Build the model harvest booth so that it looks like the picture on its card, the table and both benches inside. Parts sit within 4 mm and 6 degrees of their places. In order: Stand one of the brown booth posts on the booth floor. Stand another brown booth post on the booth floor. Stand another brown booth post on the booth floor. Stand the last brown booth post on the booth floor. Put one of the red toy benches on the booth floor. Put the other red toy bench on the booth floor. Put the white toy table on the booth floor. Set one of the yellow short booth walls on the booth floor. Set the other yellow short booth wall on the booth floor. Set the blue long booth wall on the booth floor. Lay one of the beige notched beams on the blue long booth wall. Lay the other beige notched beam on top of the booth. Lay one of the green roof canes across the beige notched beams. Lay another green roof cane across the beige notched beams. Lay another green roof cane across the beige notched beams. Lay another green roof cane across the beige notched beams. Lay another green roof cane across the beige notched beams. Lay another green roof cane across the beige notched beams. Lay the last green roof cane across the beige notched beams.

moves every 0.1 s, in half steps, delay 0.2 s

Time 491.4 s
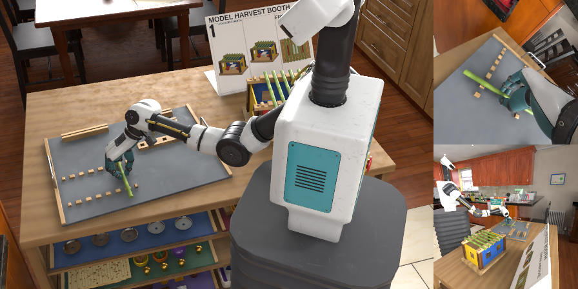C539 R421760535500600500407500463008t515535624i523558625m507558625r490540562l479540556e510707505

Rr500500497l500500498
hold
hold
Rt500506498r500501499l500501499
R502494497
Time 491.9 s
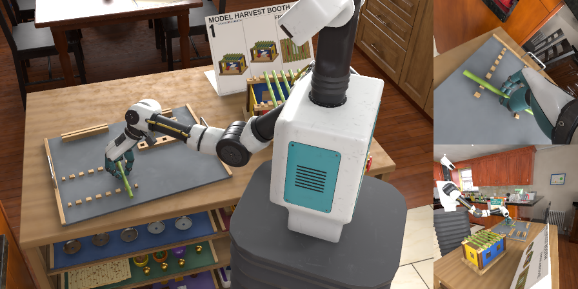C539 R421760535500600500407500463008t515535624i523558626m507558625r490540559l479540553e510707505

R502490497
R501488498r500501499l500501499
R503484500
R505478504
R511472506
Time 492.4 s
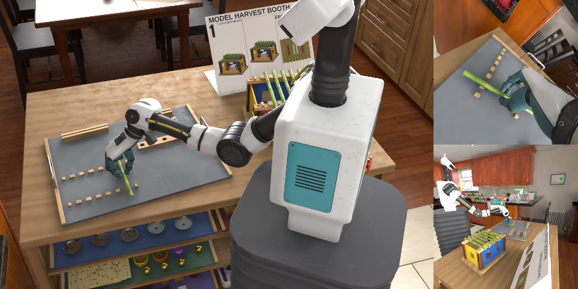C539 R422758536500600500407500463008t515535624i523558626m507558625r490541558l478541552e510707505

R517466511
R525460520
R533456529500498500500
R539454534
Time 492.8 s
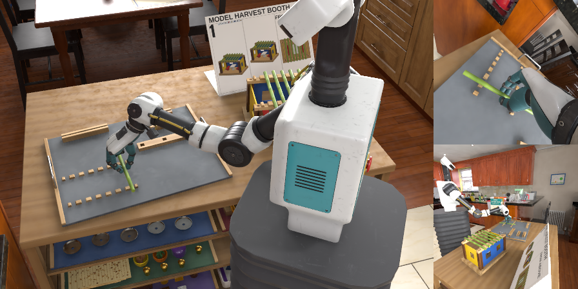C539 R425752539499600500407500463008t515535624i523558626m507558625r490542558l478542552e513709507

R545456536
R550458540498498499500
R550460543498496499500
R552464544
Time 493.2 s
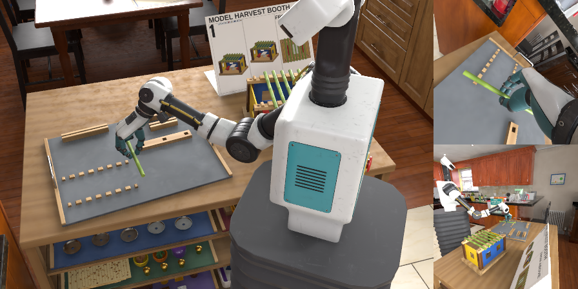C539 R434743547500600500408500462008t515535624i523558626m507558625r490542558l478542552e520710515

R553466542500498500500
R553464542500496500500
R552464544
R551466546500498500500
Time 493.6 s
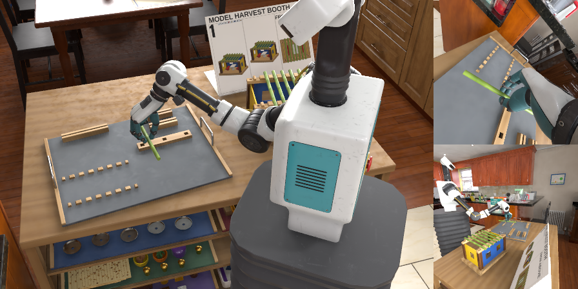C539 R444737556499600500408500460008t515535624i523558626m507558625r490542558l478542552e529709526

R552466550500498500500
R554464548500496500500
R555462544
R556464542500498500500
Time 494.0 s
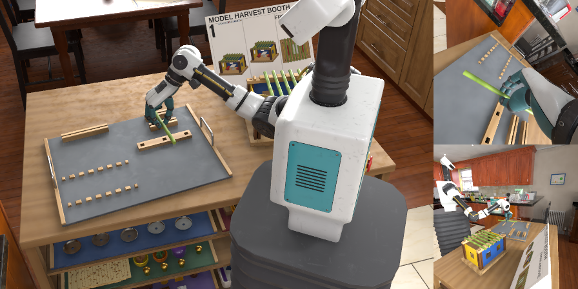C539 R457729567499600500409500458008t515535624i523558626m507558625r490542558l478542552e540704537

R555466544498498499500
R550466543498496499500
R547468540
R539472534
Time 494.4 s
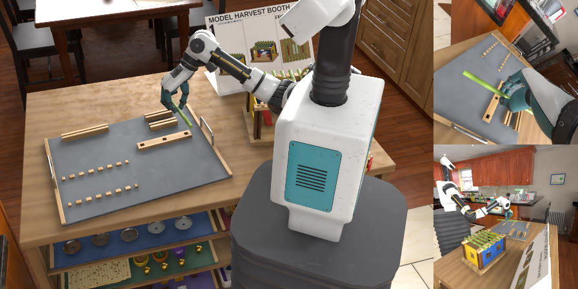C539 R468722577500600500410500456008t515535624i523558626m507558625r490542558l478542552e551696547

R533476526500498500500
R523482516
R514488508
R507492503
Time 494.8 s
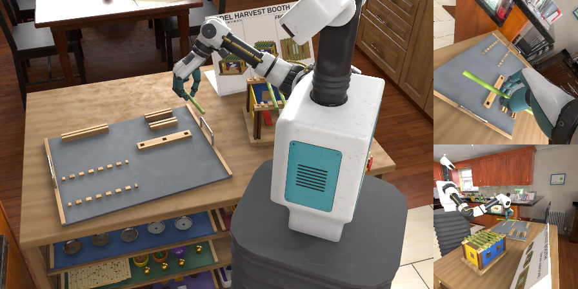C539 R475718583500600499411500455008t515535624i523558625m507558625r490542558l478542552e558690552

hold
hold
hold
B500500496
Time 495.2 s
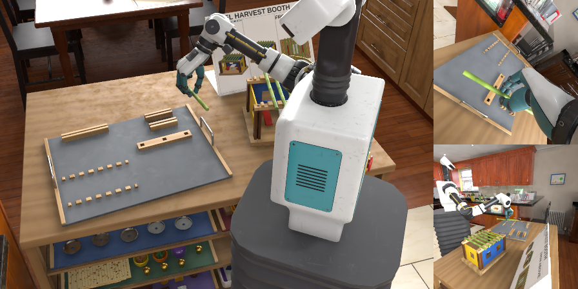C539 R476717584500600499411500455008t515535624i523558626m507558625r490542558l478542552e558689553

B500500485
B500500468
B500500453
B500500442
B500500435
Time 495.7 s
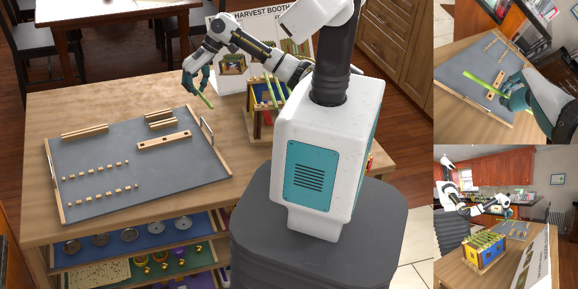C539 R486717589500600499408500461008t515535624i523558626m507558625r490542558l478542552e568689551

B500500434
B500500438
B500500445
B500500457
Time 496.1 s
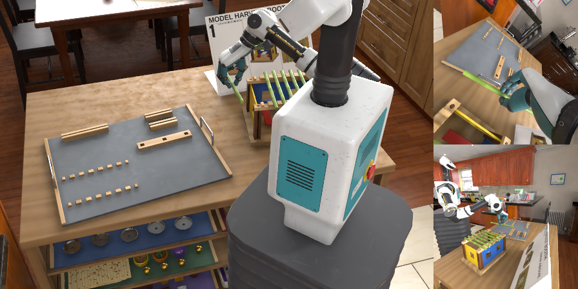C539 R516717597500600499402500479008t515535624i523558625m507558625r490542558l478542552e590689545

B500500474
R497498498501500498500 B500500489
hold
hold
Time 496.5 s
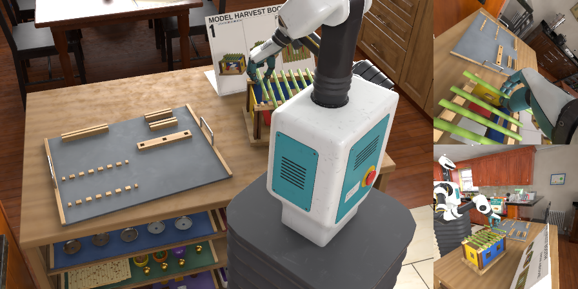C539 R534717600500600500400500491008t515535624i523558625m507558625r490542558l478542552e599689540

R500496497
hold
Rt501506499i500497499r500501500
hold
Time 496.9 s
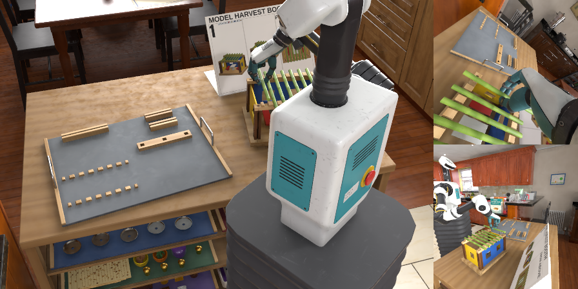C539 R534717600500600500400500490008t515535624i523558625m507558625r490542558l478542552e599689540

hold
hold
hold
R500500497
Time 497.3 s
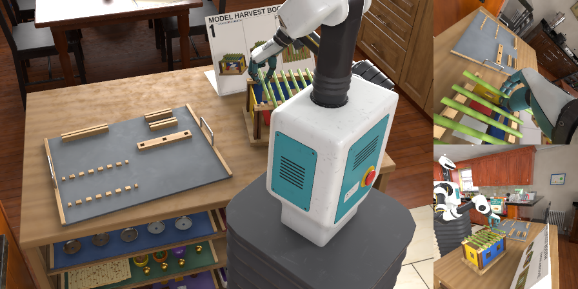C539 R534717600500600500400500490008t515535625i524558625m507558625r490542558l478542552e599689540

R498504496
R498506496
R498506496
R499508494500502500500
R499508494
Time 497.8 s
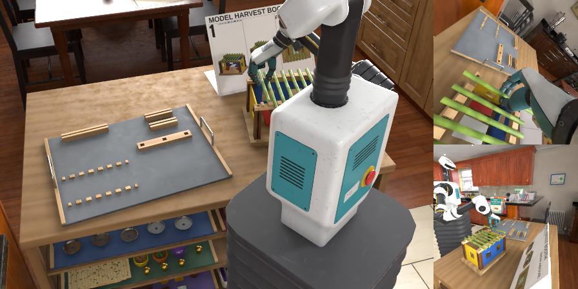C539 R534719600500600500400500490008t515535625i524558625m507558625r490542558l478542552e598690540

R500508497
R500508497
R498508496
R498508496
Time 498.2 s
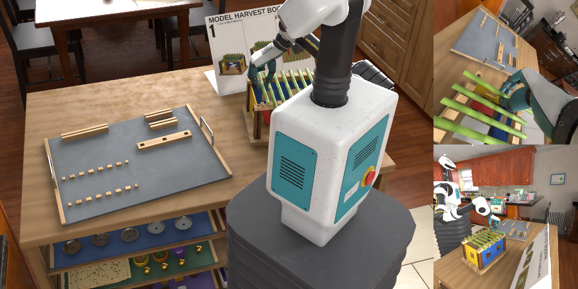C539 R533721599500600500400500491008t515535625i524558625m507558625r490542558l478542552e599691539

R500506497
R498506499
R500504497
R500504497502500501500
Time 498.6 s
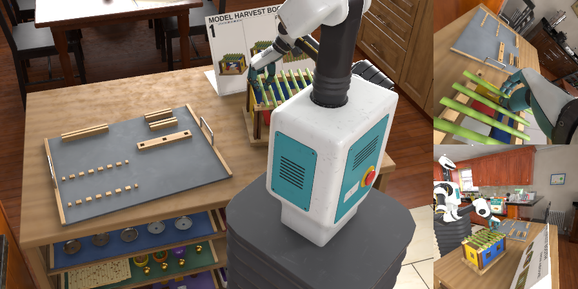C539 R533724599500600500400500491008t515535625i524558625m507558625r490542558l478542552e598692538

R500504497
R500504497
R501502496
R501500496
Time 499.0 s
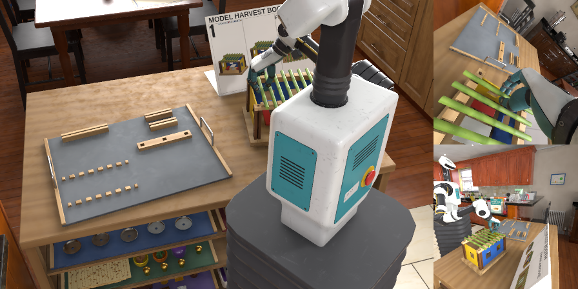C539 R533726599500600500400500491008t515535625i524558625m507558625r490542558l478542552e598693538

R500498497
hold
hold
Rm499497499
Rt500503499i500499499m500499499
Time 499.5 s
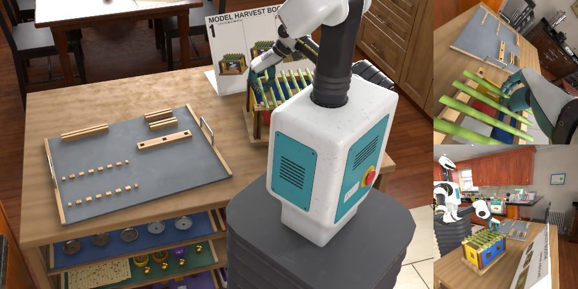C539 R533726599500600500400500491008t516535625i524558625m507558625r490542558l478542552e599693538

R498498496t500499500i500501500m500501500
Rt500497500i500503500m500503500
Rt500496500i500504500m500504500
hold
Rt500499500r500500502l500498502
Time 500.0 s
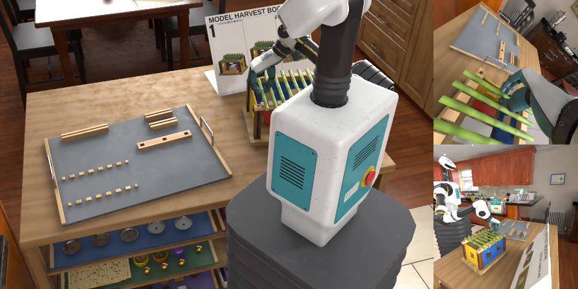C539 R533726599500600500400500491013t515532625i524560625m506561625r490542558l478542552e599693538

R500496497r500500503l501498503
R500494497
R500490497r500500502l501499502
R500486497r500500502l500499502
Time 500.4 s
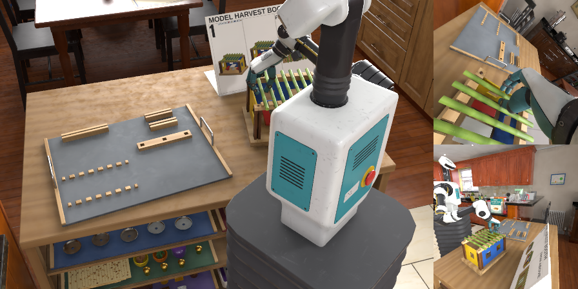C539 R533726599500600500400500491016t515531625i524562625m507563625r490542560l479540554e599693538

R500482497
R500476497r499500502l500500502
R501470498
R501464498t500498500i500502500m500502500r500500502l500500502
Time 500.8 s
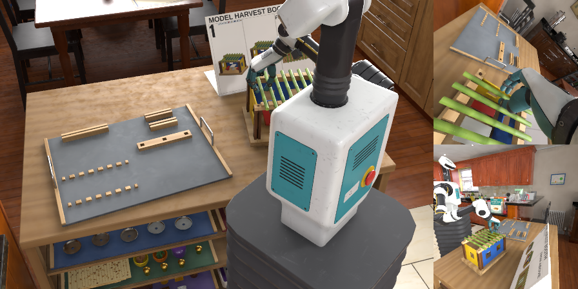C539 R533724599500600500400500491016t515531625i524562625m507563625r490542562l479539556e599692538

R498456499t500493500i500507500m500507500
R497452498t500498500i500502500m500502500r500499501l500500502
R501450493t500488500i500512500m500512500r500499501
R502446488t500495500i500506500m500506500
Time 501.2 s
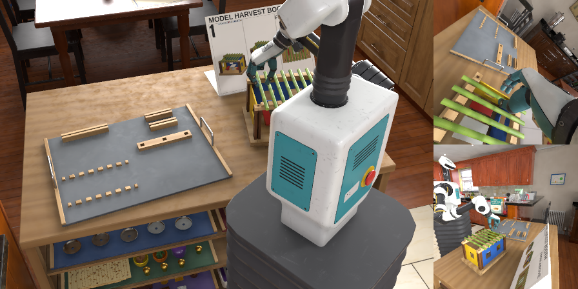C539 R533716599500600500400500491024t515527625i524566625m507567625r490542564l479539558e600689540

R500448484t500488500i500512500m500512500r500499501
R500448484t500494500m500509500
R500454484t500488500i500511500m500510500r500499501
R500458484t500490500i500505500m500508500
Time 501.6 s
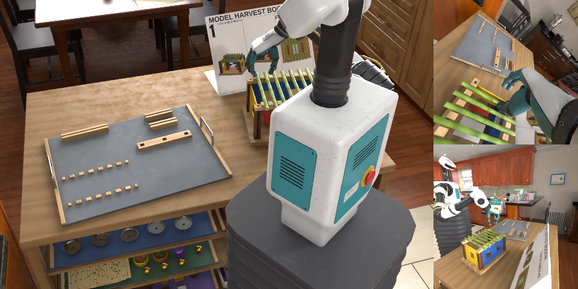C539 R533706597500600500400500491044t515518625i524577625m507577625r490541565l478539560e602684542

R500466484t500489500i500509500m500508500
R500474487t500482499i500518500m500518500
R500482490t500481498i500521499m500520500
R501486493
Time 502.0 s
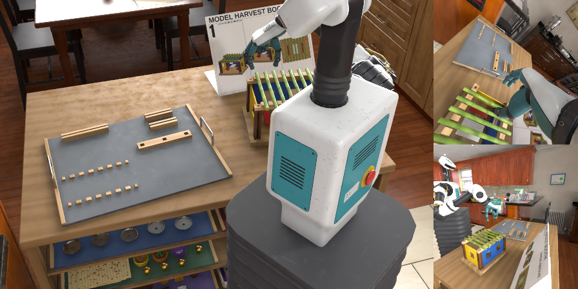C539 R534698595500600501400500491068t515505625i524587626m507589625r490540566l479539560e604681543

hold
hold
hold
hold
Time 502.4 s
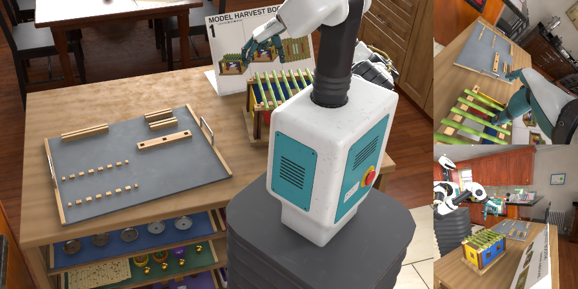C539 R534696594500600500400500491096t515488623i524606624m507607625r490540566l479539560e605680543

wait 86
B500500502
B500500512
B500500528
B500500544
B500500556
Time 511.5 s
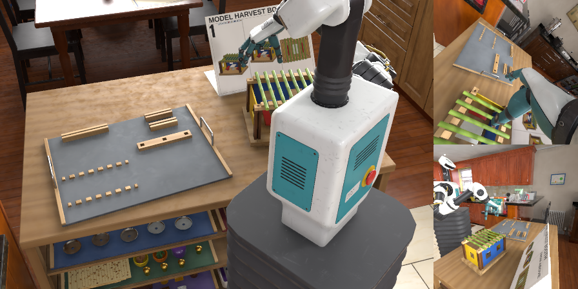C539 R528696593499600500401499487096t515488623i524606624m507607625r490540566l479539560e601680546

B500500564
B500500568
B500500567
B500500562
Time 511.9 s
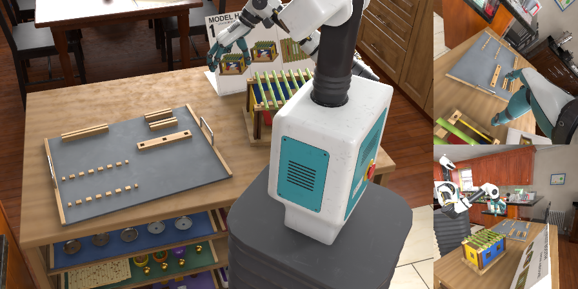C539 R495696586500600500406500466096t515488623i524606624m507607625r490540566l479539560e580680554

B500500553
B500500540
B500500524
hold
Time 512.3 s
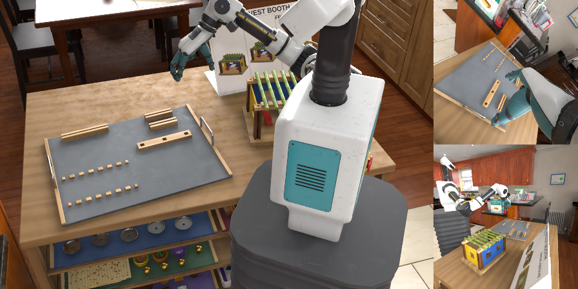C539 R474696577500600500412500453096t515488623i524606624m507607625r490540566l479539560e561680558

hold
B500500500
hold
hold
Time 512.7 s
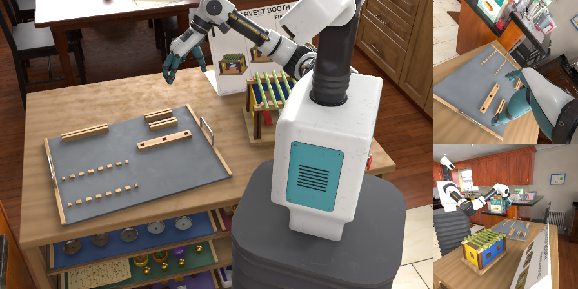C539 R474696576499600500412500452096t515488623i524606624m507607625r490540566l479539560e559680558

hold
hold
hold
hold
